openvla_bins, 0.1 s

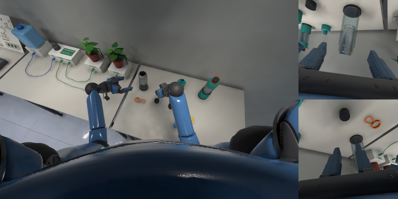R 68 -49 771, -24 -2 97, -89 40 -21, 34. L -153 -107 806, 70 -24 68, -59 -72 36, 94. Base. Camera 850, 0 -45 -90

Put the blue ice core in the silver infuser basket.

137 140 125 127 131 131 91 128 128 128 128 128 128 255 128 128 128
